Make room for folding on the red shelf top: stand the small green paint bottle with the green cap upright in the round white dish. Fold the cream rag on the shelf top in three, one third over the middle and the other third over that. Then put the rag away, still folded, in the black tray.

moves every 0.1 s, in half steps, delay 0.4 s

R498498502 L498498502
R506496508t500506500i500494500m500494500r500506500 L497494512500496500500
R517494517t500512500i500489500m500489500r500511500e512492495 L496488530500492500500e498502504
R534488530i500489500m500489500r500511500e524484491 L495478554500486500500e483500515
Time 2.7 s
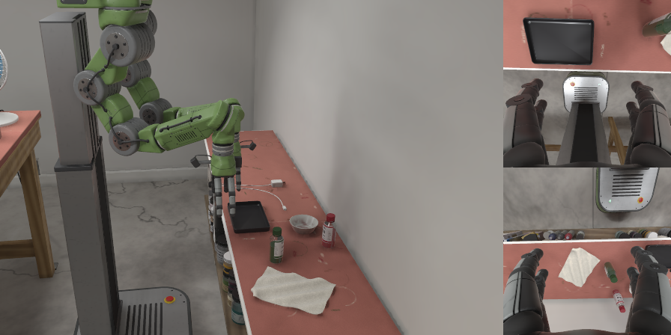C523 R479665563496600503483496599126t518426647i518574647m482574647r482426647e409623587 L483686647505600492515492401126t518574647i518426647m482426647r482574647e413633677

R552482543500502500500t500509499i500489499m500489499r500511499 L494466578500480498500
R565478553t500506500i500489500m500489500r500511500e553476491 L493456594500478500500e485498511
R573476558500502498500t500506500i500489500m500489500r500511500 L491454602500476500500
R575474560t500506500i500495500m500495500r500505500 L491454604502476500500
R575474560t500506500i500496500m500496500r500504500 L488456606502478502500
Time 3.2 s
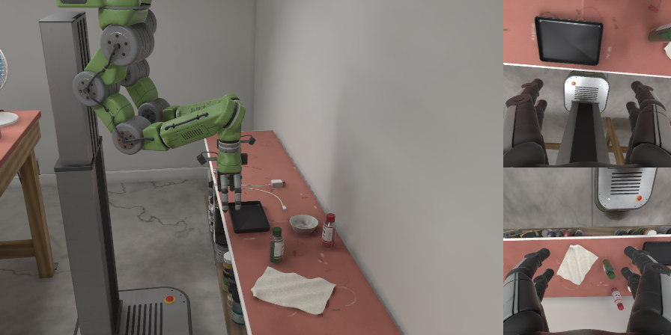C523 R486663569495600503484496599107t518438647i518561647m482561647r482439647e415621586 L482682657506600493524491403126t518574647i518426647m482426647r482574647e410633680

R573476560502502498500t500507500i500496500m500496500r500504500 L488454606502478502500
R571476560t500500501i500492500m500492500r500508500 L490452606502478502500
R569476558500502498500t500514500i500473497m500473497r500527497 L490450606502476500500
R563480553500502498500t500501500i500499500m500499500r500501500 L491448604502476500500
R550484545502502494500t500503499i500498500m500498500r500502500 L491450604502478502500
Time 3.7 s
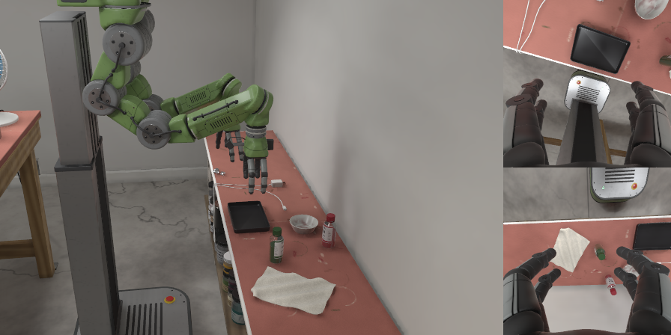C523 R506657584495600503485496599087t518448647i518551647m482551647r482449647e433616586 L479670684508599493544491410126t518574647i518426647m482426647r482574647e406630684

R534488532503502488500t500496500i500513501m500513501r500487501 L491452604502478502500
R519492517503500488500t500499500 L491454602502478500500
L489454596502478500500
R498498498500500498500 L492462578502480500500
L497472556502482500500
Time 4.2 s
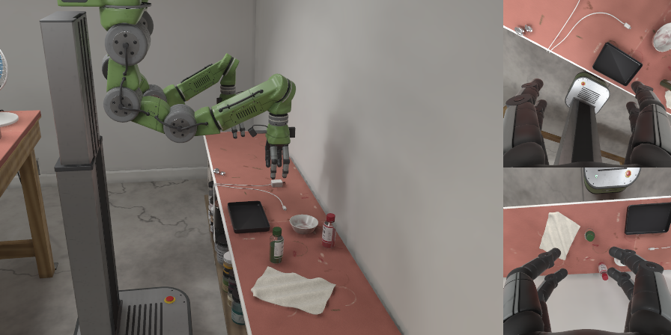C523 R521653597499600503487497599074t518453647i518542647m482542647r482458647e447614590 L477657711508600495561491421126t518574647i518426647m482426647r482574647e409620687

L500484532502488500500
hold
R498498500 L498498502
L496498500502500500500
hold
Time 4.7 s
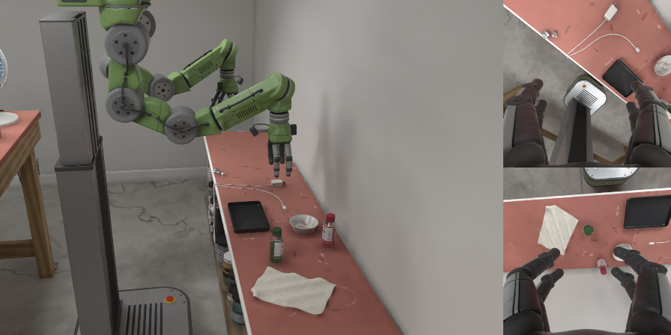C523 R522652598501600504487497599079t518452647i518547647m482547647r482453647e447615590 L476649729509600496573491433126t518574647i518426647m482426647r482574647e414612693

L498498498
hold
R496498498
hold
hold
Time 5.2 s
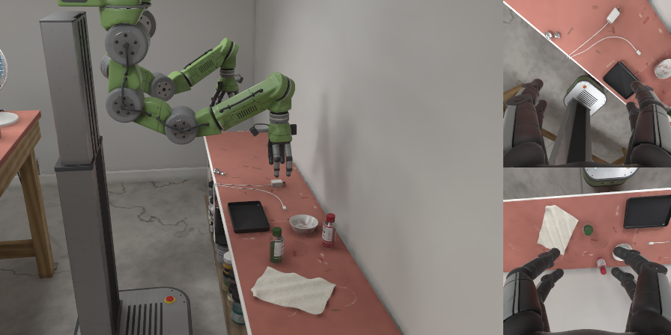C523 R522652598501600504487496599079t518452647i518547647m482547647r482453647e447615590 L476649730509600497574492433126t518574647i518426647m482426647r482574647e414612693

hold
R498502500 L498502500
R498510500e502512500 L498510500e502508500
R498522500e502524500 L498522500e502520500
R498534500e502534500 L498534500e500532500
R498544498e500540500 L498542498e502542500
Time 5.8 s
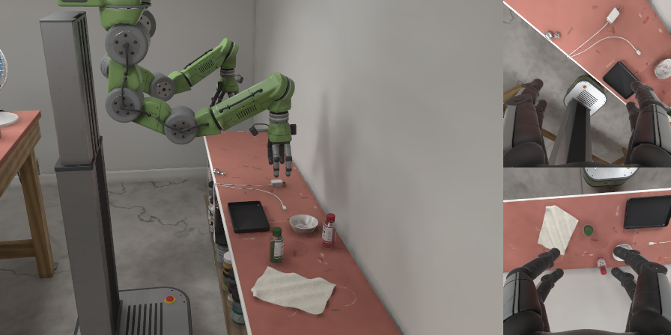C523 R522652598501600504487497599079t518452647i518547647m482547647r482453647e447615590 L476649730509600497574492433126t518574647i518426647m482426647r482574647e414612693

R498550498e500546500 L498548498e502550500
R498548500e500548500 L498548500e502550500
R498546500e502548500 L498546500e502548500
R498542500e502546500 L498544500e502544500
R498542498e502544500 L498544500e502544500
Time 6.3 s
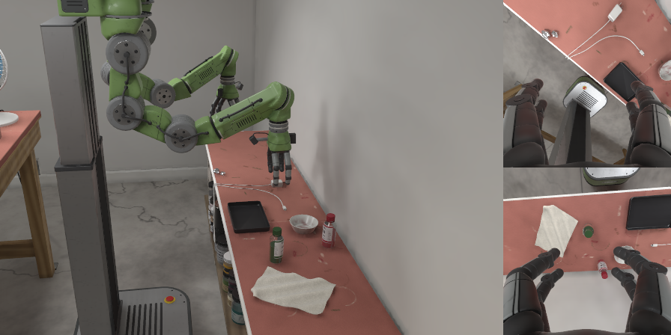C523 R522662598501600504487496599079t518452647i518547647m482547647r482453647e447624590 L476659730509600497574492433126t518574647i518426647m482426647r482574647e414621692

R498542500e502542500 L498542500e502544500
R498544500e502544500 L498542500e502544500
R498544500e502546500 L498544498e502544500
R498542498e502544500 L496544498e502544500
R498542498e502544500 L498542500e502544500
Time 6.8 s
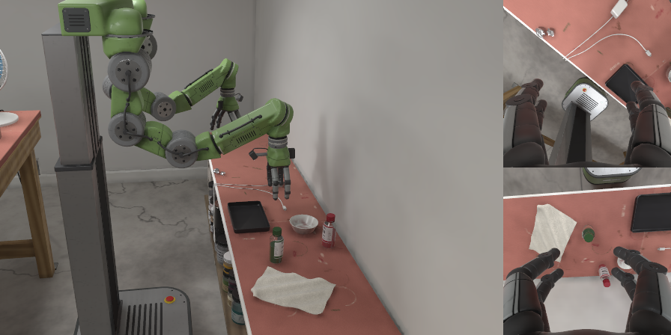C523 R522674598501600504487496599079t518452647i518547647m482547647r482453647e447636590 L476671730509600497574492433126t518574647i518426647m482426647r482574647e414633693

R498542500e502544500 L498542500e502544502
R498544500e502544500 L498544500e502544500
R498542500e502544500 L498544500e502544500
R498542500e502542500 L498542500e502544500
R498540500e502542500 L498538498e502542500
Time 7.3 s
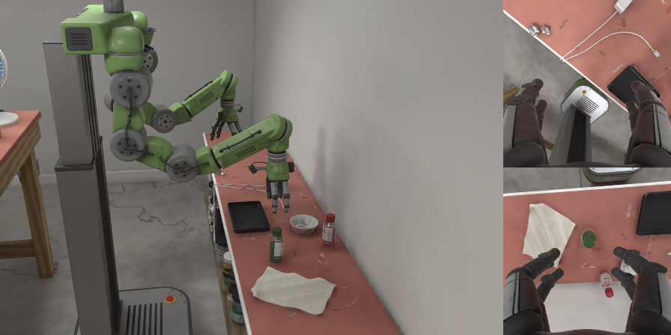C523 R522686598501600504487497599079t518452647i518547647m482547647r482453647e447648590 L476682730509600497574492433126t518574647i518426647m482426647r482574647e414645693

R498536500e502540500 L498536498e502538500
R498528498e504534500 L498530500e502532502
R498518498e504524500 L498518500e504522502
Re504512500 L498506500e504510502
R500500500
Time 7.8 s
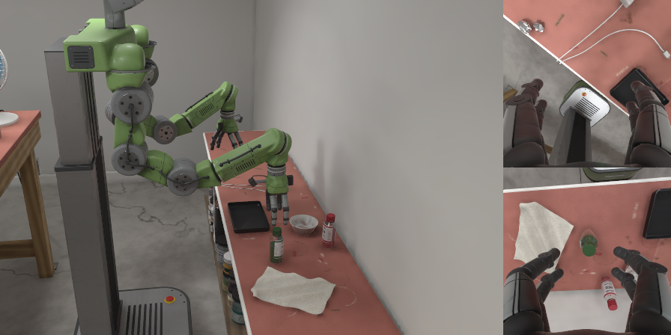C523 R522697598501600504487497599079t518452647i518547647m482547647r482453647e447659590 L476693730509600497574492433126t518574647i518426647m482426647r482574647e414656692

hold
hold
hold
R498504500e500504500 L498504500e502504502
R498516500e500516500 L498516498e502516502
R498532500e498528500 L498532498e502530500
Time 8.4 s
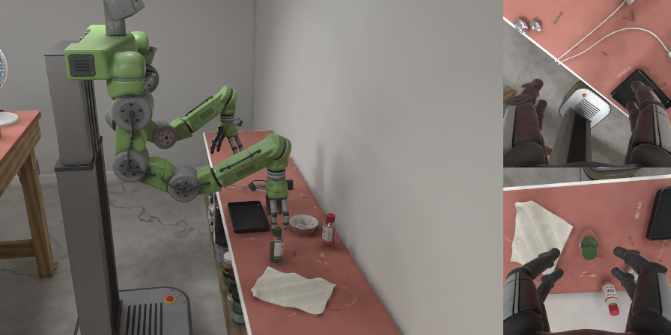C523 R522699598501600504487497599079t518452647i518547647m482547647r482453647e447662590 L476696730509600497574492433126t518574647i518426647m482426647r482574647e414659693

R498540498e498536500 L500540500e502538500
R498542498e500538500 L500542500e502540500
R498540500e500540500 L498540500e502540500
R498538500e502540500 L496538498e500540500
R498536500e502540500 L498536500e502540500
R498538500e502540500 L498538500e502540500
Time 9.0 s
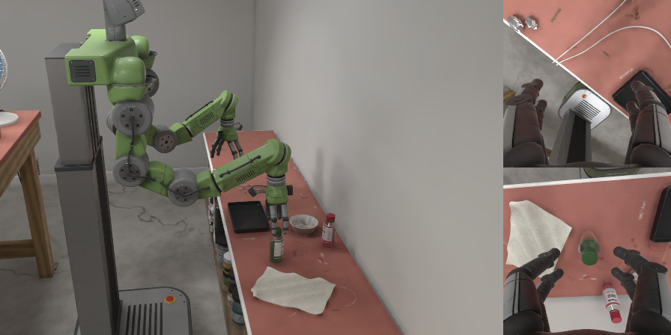C523 R522706598501600504487497599079t518452647i518547647m482547647r482453647e447669590 L476703730509600497574492433126t518574647i518426647m482426647r482574647e414666693

R498538500e500540500 L498538500e502540500
R498538500e500540500 L498540498e502540500
R498538498e502540500 L498538500e502538500
R498536498e502538500 L498534500e502536500
R500524500e504530500 L498524500e504528502
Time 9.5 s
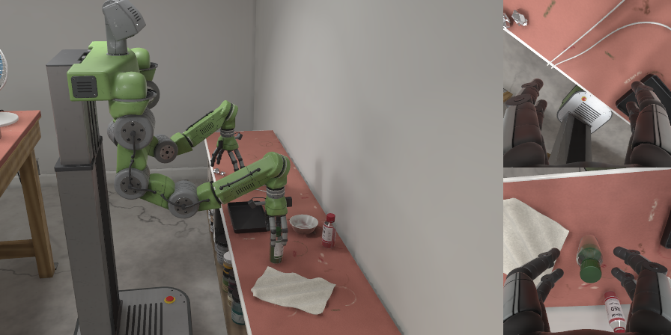C523 R522717598501600504487497599079t518452647i518547647m482547647r482453647e447680590 L476713730509600497574492433126t518574647i518426647m482426647r482574647e414677693

hold
R498500500e502504502 Le504504502
hold
hold
hold
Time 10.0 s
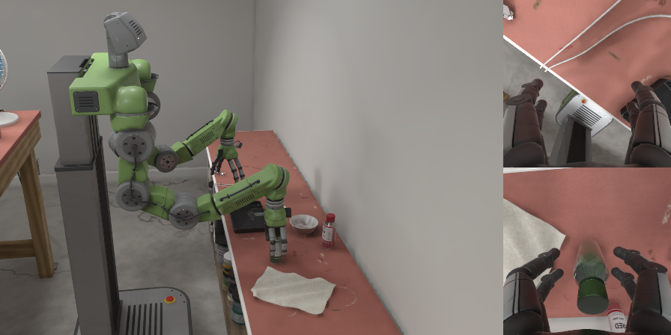C523 R522725598501600504487496599079t518452647i518547647m482547647r482453647e447688590 L476722730509600497574492433126t518574647i518426647m482426647r482574647e414685693

R502500502t500504500i500497500m500497500r500503500
R504500504t500510500i500491500m500491500r500509500
Rt500512500i500488500m500488500r500512500
R500502502t500510500i500488500m500488500r500512500
Rt500511500i500488500m500488500r500512500
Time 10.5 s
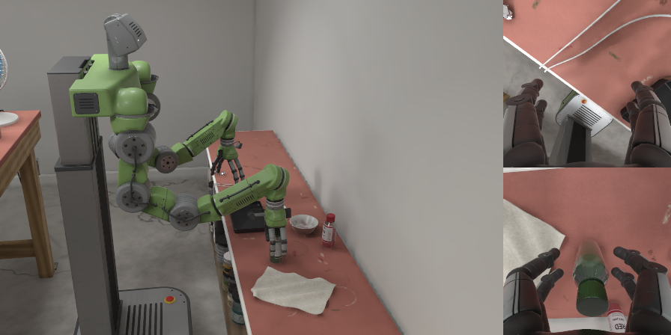C523 R522725598501600504487496599079t518453647i518547647m482547647r482453647e447688590 L476722730509600497574492433126t518574647i518426647m482426647r482574647e414685693

R500500500t500512500i500488500m500488500r500512500
Rt500513500i500488500m500488500r500512500
Rt500512500i500487500m500487500r500513500
Rt500509497i500487496m500487496r500513496
Rt500519492i500471488m500472488r500528488
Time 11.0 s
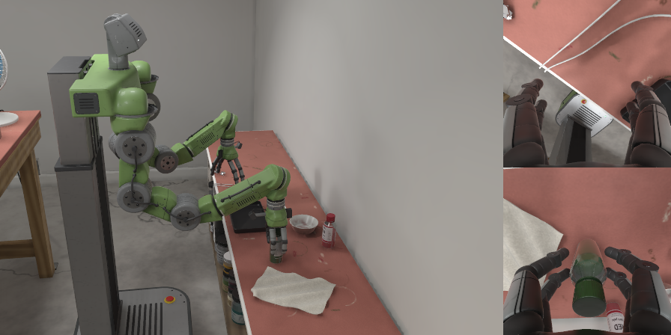C523 R522725599501600504487497599045t518470647i518531647m482531647r482469647e448688590 L476722730509600497574492433126t518574647i518426647m482426647r482574647e414685693

Rt500529484i500457475m500458475r500542475
Rt500527487i500462480m500463480r500538480
Rt499521491i500468485m500470486r500532485
Rt499521491i500468485m500470486
hold
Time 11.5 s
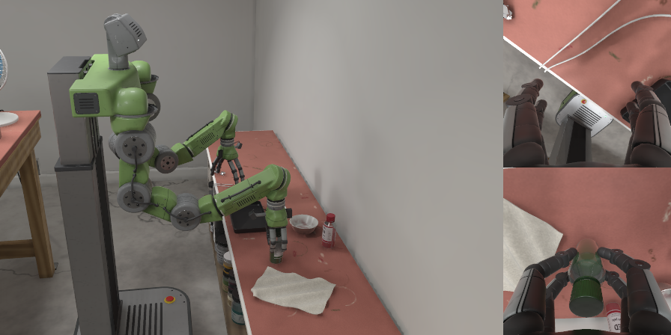C523 R523725599501600504487497599026t519480646i518522646m482521646r482478646e448688590 L476722730509600497574492433126t518574647i518426647m482426647r482574647e414685693

hold
R498480500
R500460504
R507444518500496500500
R516440535500492500500t499522489i500466483m500467484r500534483
R531458556500488500500t499526487i500462479m500463480r500538479
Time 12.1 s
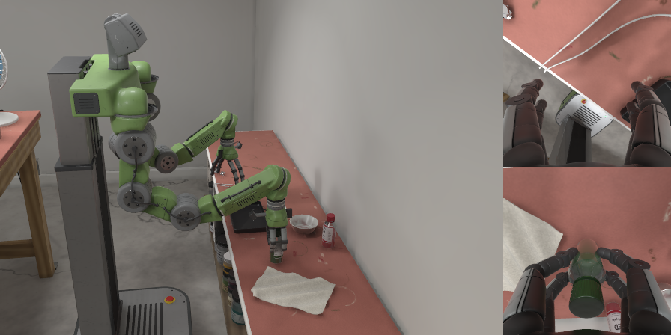C523 R523724599501600504487496599026t520480645i518522646m482521645r482479645e448687590 L476722730509600497574492433126t518574647i518426647m482426647r482574647e414685693

R540482574500484500500t498529485i500458475m500459477r500542476
R546494585500482500500t498530484i500456473m500457474r500543474
R547496589502482500500
R548494587502484498500
R546492587502486498500
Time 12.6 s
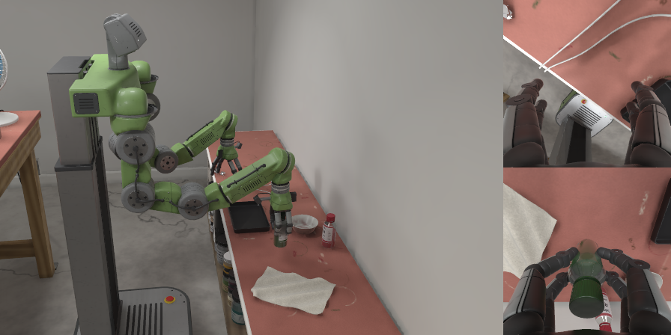C523 R529714610501600503478497598025t520481645i518522646m482521645r482479645e456679595 L476722730509600497574492433126t518574647i518426647m482426647r482574647e414685693

R544494584500486498500
R544496584500486498500
R542496580502488498500
R538494572502488498500
R529494556502492496500
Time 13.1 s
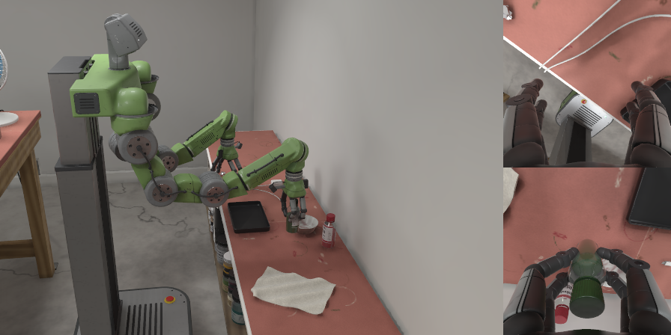C523 R541713633499600503465497594025t520481645i518522646m482521645r482479645e470673607 L476722730509600497574492433126t518574647i518426647m482426647r482574647e414685693

R520496541502494496500
R509498520 L498498498
hold
hold
Ri501456473m501458474r501542474
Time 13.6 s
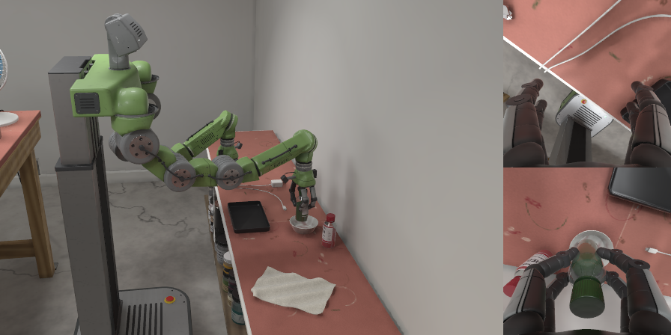C523 R550712650499600503457497590025t520481645i518521646m482521645r482479645e479663617 L476722730509600497574492433126t518574647i518426647m482426647r482574647e414685693

hold
Ri501456472m501458474r501542474
R498502500t498529484i501456472m501458474r501542474
R500510500i501456472m501458474r501542474
R500522500i501456473m501458475r501542475
R502534498i501456473m501458475r501542475
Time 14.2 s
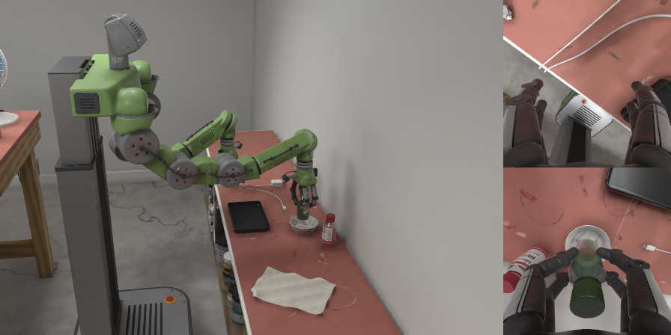C523 R551713651500600504456497590025t520481645i518521646m482521645r482479645e480663618 L476722730509600497574492433126t518574647i518426647m482426647r482574647e414685693

R502536498i501456473m501458475r501542475
R502528500i502456473m502458475r502542475
R500516500i502456473m502458475r502542475
Ri502456473m502458475r502542475
R496500498i502456473m502458475r502542475
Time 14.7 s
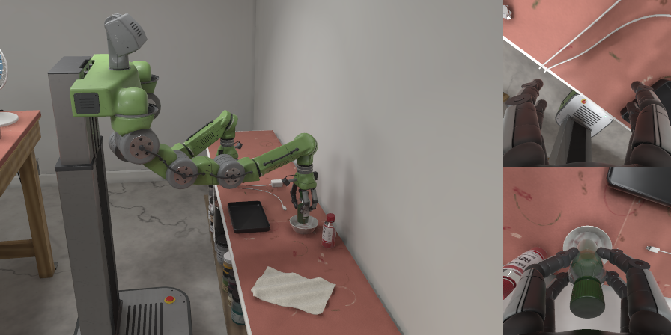C523 R551719651499600503456497590025t520481645i518521645m482521645r482479645e480665618 L476722730509600497574492433126t518574647i518426647m482426647r482574647e414685693

Ri502456473m502458475r502542475
R498498498i502456473m502458475r502542475
R498498498i502456473m502458475r502542475
R498504498i502456473m502458475r502542475
R498508498i502456473m502458475r502542475
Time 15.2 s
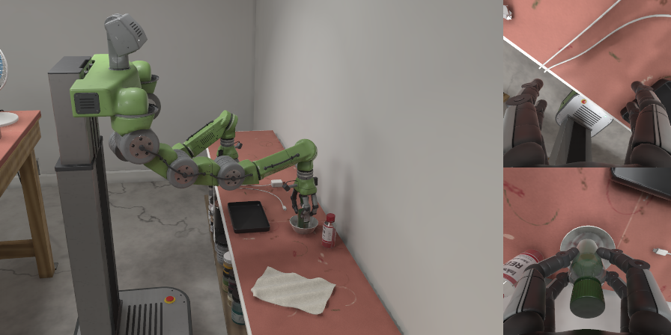C523 R552722651500600504456497590025t520481645i518521645m482521645r482479645e479666618 L476722730509600497574492433126t518574647i518426647m482426647r482574647e414685693

R498510498i502456473m502458475r502542475
R498510498i502456473m502458475r502542475
R498508498i502456473m502458475r502542475
R498508498i502456473m502458475r502542475
R498496498t498529485i502456473m502458475r502542475
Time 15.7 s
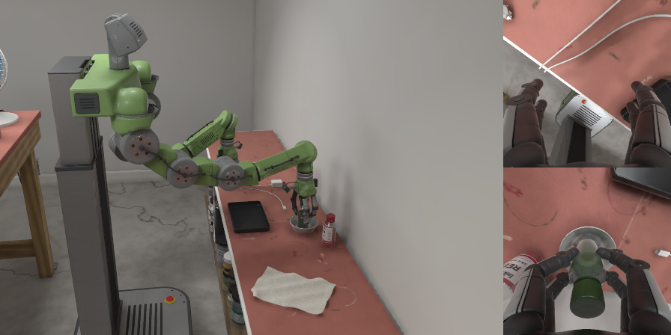C523 R552724651500600504456497590025t520481645i518521645m482521645r482480645e479666618 L476722730509600497574492433126t518574647i518426647m482426647r482574647e414685693

Ri502456473m502458475r502542475
R498498498i502456473m502458475r502542475
Ri502456473m502458475r502542475
Ri502456473m502458475r502542475
Ri502456473m502458475r502542475
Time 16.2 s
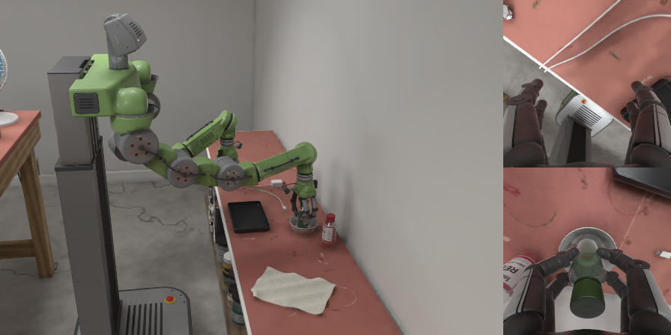C523 R552725651500600504456497590025t520481645i518522646m482521645r482480645e480666618 L476722730509600497574492433126t518574647i518426647m482426647r482574647e414685693

Rt499515493i502475489m502476490r502524490
R498496498t500499500i500499500m500499500r500501500
Ri500501500m500501500r500499500
R498494498t500499500i500502500m500501500r500499500
R498486498500500502500t500499500i500502500m500502500r500499500
R498472500498500508500t500498500i500502500m500502500r500499500
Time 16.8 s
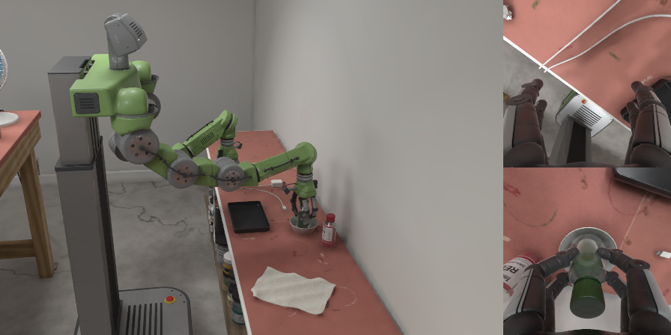C523 R552725651500600504456497590025t520480645i518522646m482521645r482479645e479666617 L476722730509600497574492433126t518574647i518426647m482426647r482574647e414685693

R500448500496500508500t499490500i500508500m500509500r500491500
R498420500t498485501i500513500m500514500r500486500
R497406490500498502500t498486500i500511500m500512500r500488500
R497402478500494500500t499494501i500506501m500506501r500494501
R499426452500488500500
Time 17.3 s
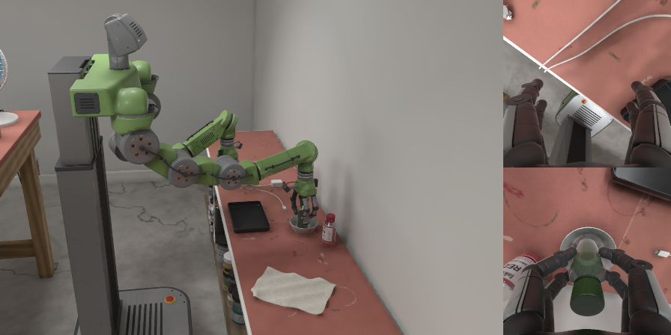C523 R552721651496600502456496590033t520477645i518526646m482525646r482476646e482661619 L476722730509600497574492433126t518574647i518426647m482426647r482574647e414685693

R498468420500482502500
R499504396500480502500i500499500
R502518388500480502500
R502520390498480502500
R500520392498480502500
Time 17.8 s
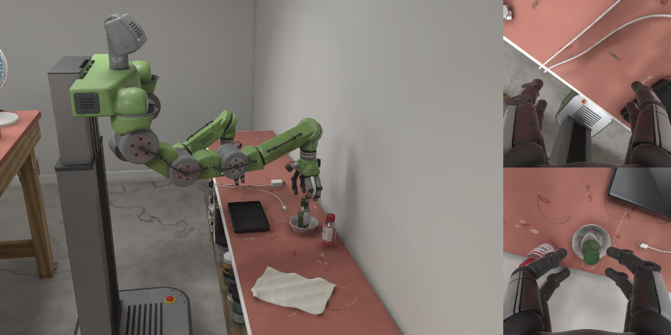C523 R552700645496600502451497587057t518464646i518537647m482537647r482464647e482655614 L476722730509600497574491433126t518574647i518426647m482426647r482574647e414685693

R498522392498480500500
R498522392500480500500
R498520392500480500500
R500518394498482500500
R502520394498482500500
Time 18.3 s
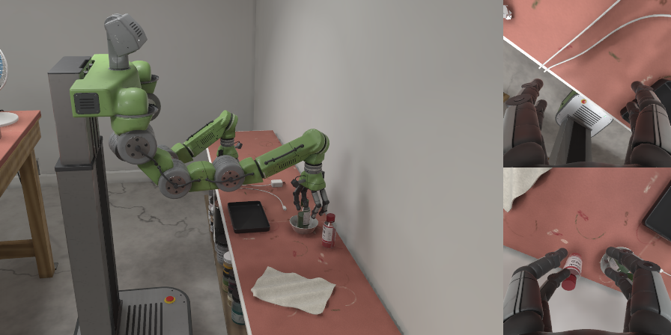C523 R553705617495600501436496577057t518464647i518536647m482536647r482464647e479661599 L476722730509600497574491433126t518574647i518426647m482426647r482574647e414685693

R502520394498480500500
R500520394500480500500
R500520392500480500500
R500520392498480500500e505492452
R498518392498480500500
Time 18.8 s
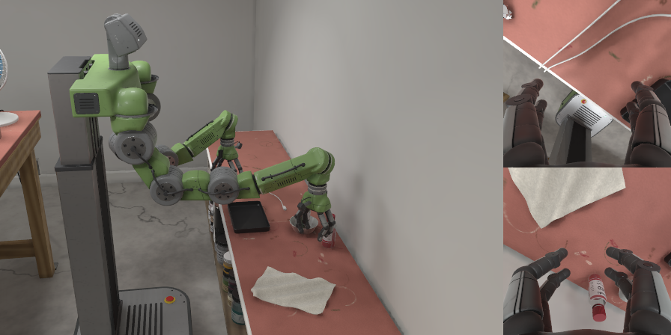C523 R554710589495600500423496564056t518464647i518536647m482536647r482464647e478664586 L476722730509600497574491433126t518574647i518426647m482426647r482574647e414685693

R497518396498480500500
R499518402500482498500
R502516418500484498500
R499512440498486498500
R498504466498490500500
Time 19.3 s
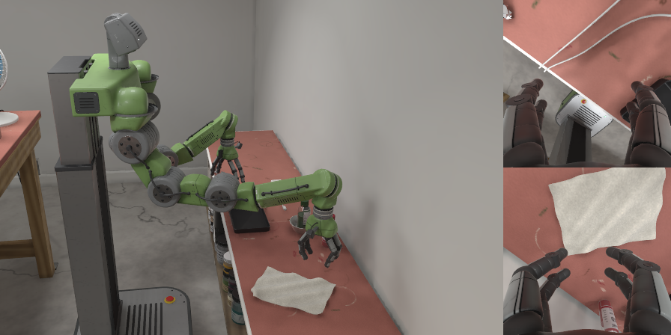C523 R554716560495600499413496549056t518464647i518536647m482536647r482464647e479663573 L476722730509600497574492433126t518574647i518426647m482426647r482574647e414685693

R497500486
hold
hold
hold
hold
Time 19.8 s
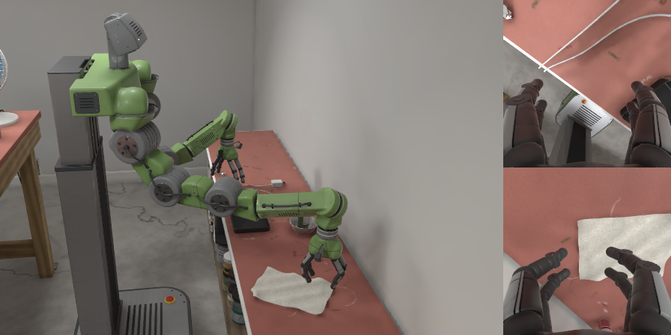C523 R555719544495600499407496538056t518464647i518536647m482536647r482464647e480661566 L476722729509600497574492433126t518574647i518426647m482426647r482574647e414685693

hold
R500498502
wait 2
R498498502
hold
R498498502t500503500i500497500m500497500r500503500
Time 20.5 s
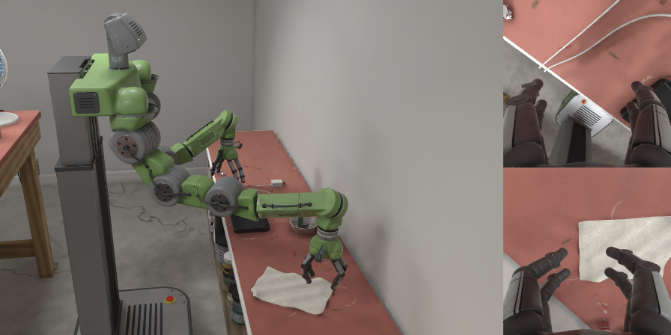C523 R555719544495600498407496538056t518464647i518536647m482536647r482464647e480661566 L476722730509600497574492433126t518574647i518426647m482426647r482574647e414685693

R498508506t500508500i500491500m500491500r500509500
R499520512t500506500i500495500m500495500r500505500
R499528516t500510498i500485497m500485497r500515497
R501530516t500502500i500498500m500498500r500502500
R501532514t500504500i500495500m500495500r500505500
R501532514500500498500t500506499i500491498m500491498r500509498
R499532510t500520493i500472489m500472489r500528489
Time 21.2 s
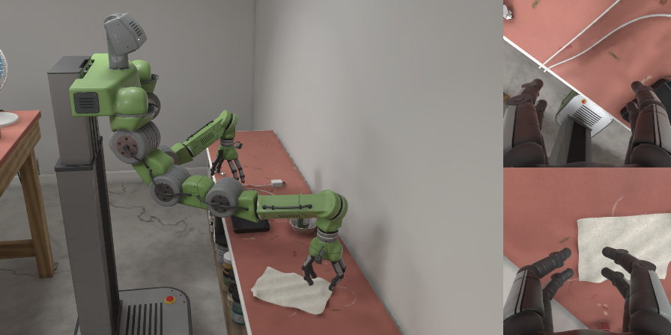C523 R555723546495600498407496538042t518471646i518529647m482529647r482471647e480663568 L476722730509600497574492433126t518574647i518426647m482426647r482574647e414685693

R500534508t500500501i500499500m500499500r500501500
R500534506t500496502i500508503m500508503r500492503
R500532504t500490504
R498526502
R498518500
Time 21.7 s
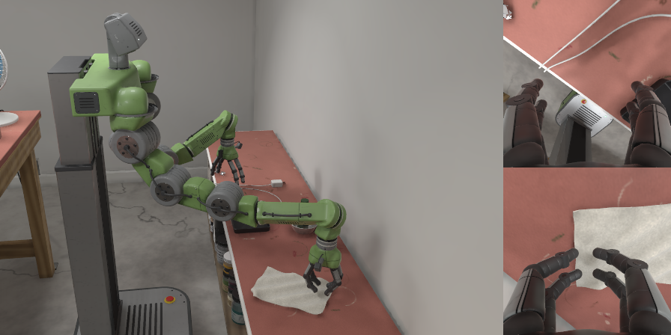C523 R556732549495600498407496538006t518486643i518508641m482508641r482492641e480667569 L476722730509600497574492433126t518574647i518426647m482426647r482574647e414685693

R498508500
R496508500
hold
Rr500498500
Rt500503500i500498500m500498500r500502500
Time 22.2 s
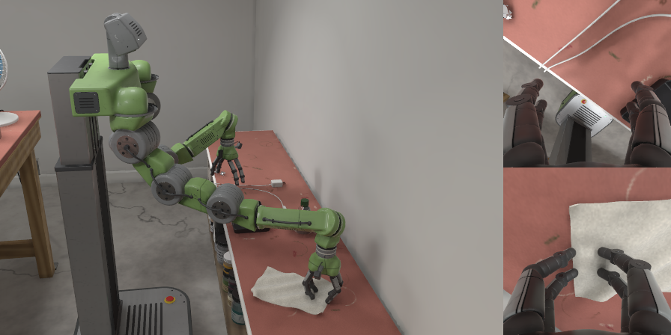C523 R556738550496600498407497538031t518476647i518524646m482524646r482477646e481668569 L476722730509600497574491433126t518574647i518426647m482426647r482574647e414685693

R496506500t500505500i500496500m500495500r500504500
hold
Rt500505500i500496500r500504500
Rt500505500i500496500m500496500r500504500
R496504500t500505500m500496500r500504500
Rt500505500i500496501r500504501
Rt500505500m500496501r500504501
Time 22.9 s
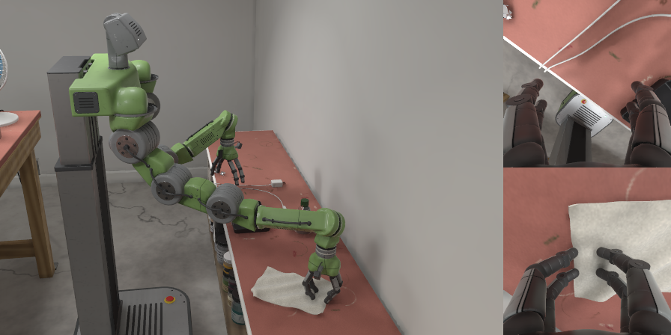C523 R556738550496600498407496538024t518481647i518521646m482520646r482480646e480668569 L476722730509600497574492433126t518574647i518426647m482426647r482574647e414685693

R498506500t500505500i500496500m500496500r500504500
Rt500505500i500495500m500496500r500505500
Rt500505500i500495500m500495500r500505500
R496506500t500505500r500505500
Rt500506500i500499500m500496500r500505500
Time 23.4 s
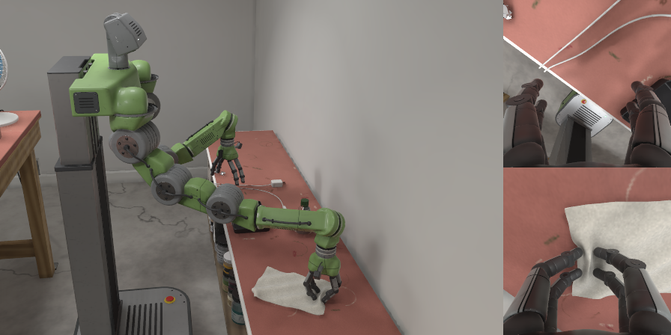C523 R556737549496600498407497538012t518488647i518517647m482516647r482485647e480668569 L476722730509600497574492433126t518574647i518426647m482426647r482574647e414685693

Rt500506500i500501500m500495500r500505500
Rt500506500m500495500r500505500
Rm500495500r500505500
R494504502m500499500r500506500
R492490504t500503499m500497499r500503499
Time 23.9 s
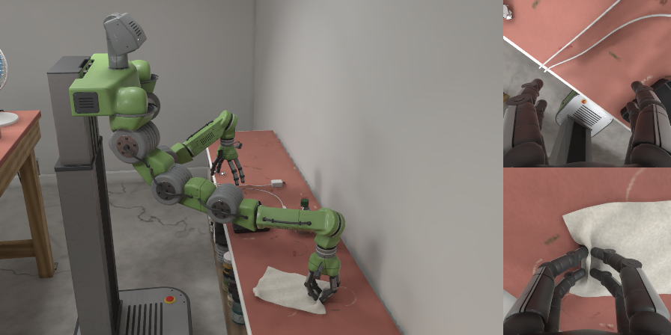C523 R556737550496600498407497538003t518495647i518513647m482511646r482491647e481668569 L476722730509600497574492433126t518574647i518426647m482426647r482574647e414685693

R486472505t500515491i500479491m500479489r500521488
R478450509t500526482i500462478m500462475r500536474
R467442514t500534473i500453465m500452461r500546460
R453454522t500533474i500453466m500453462r500545461
R441476527i500454467m500454463
